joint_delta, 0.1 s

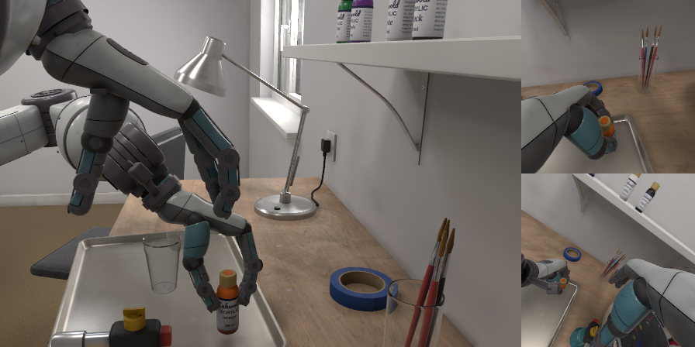R joints 152 30 -76 119 -95 102 -93, 601 29 272, 0 0 -100, 100 0 0, 119, tips 21 -14 152, 30 130 154, 6 130 155. L joints -33 115 77 131 62 -66 99, 686 173 70, 12 -37 -92, -96 -28 -1, 24, tips 22 -35 153, 30 -79 154, 6 -79 155. Torso joints 270. Camera 655 -423 421, 12 96 -27, 99 -13 1

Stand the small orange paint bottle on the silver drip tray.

R500500500501500500500500 L482496506502487509500485t501491498i500505499m500505498
